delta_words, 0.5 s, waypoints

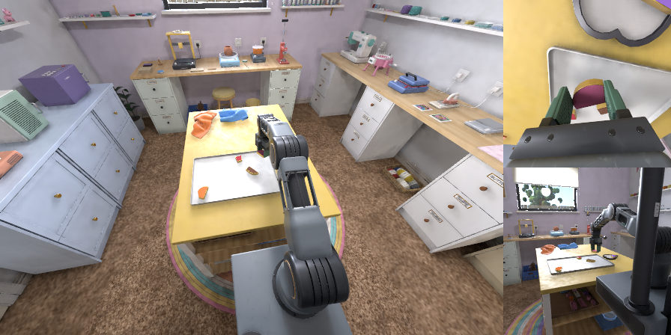R 65 627 683, 0 100 0, 54 0 -84, 52. Base. Camera 701, 0 74 67, 100 0 0

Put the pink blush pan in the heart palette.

R right 16 up 5 near 7 ccw 22 close 4 B500500500
